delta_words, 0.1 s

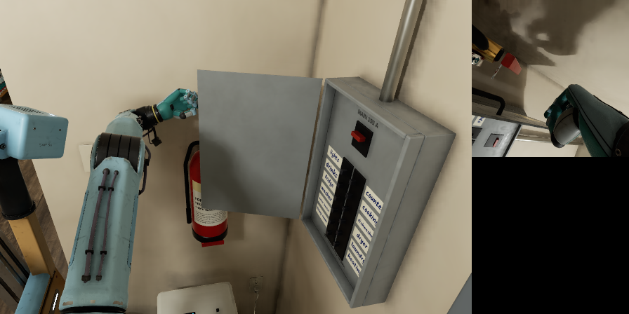R -92 403 960, 90 -16 -41, 35 -30 89, 0, tips 21 44 80, 17 48 124, 6 44 74, -10 41 66, -22 39 60. Camera 1844, 2 52 86, 100 -3 0

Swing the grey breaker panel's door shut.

R right 8 up 1 near 33 tipnear 1 cw 4t500501500i500500500m500500500r500500500l500500500
